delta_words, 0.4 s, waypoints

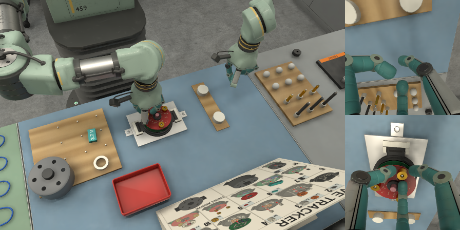R -26 661 394, 0 100 -1, 4 1 100, 25, tips 0 -21 147, 18 10 146, -17 10 146. L 258 641 534, 1 100 0, -69 1 72, 9, tips 0 0 147, 16 -10 108, -16 -10 109. Base. Camera 721, 7 86 51, 100 -8 0

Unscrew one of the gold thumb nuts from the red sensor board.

R down 1 ccw 2 close 10t500505500i496498500m504497500 L right 0 open 1t500500500i500500500m500500501 B500500500
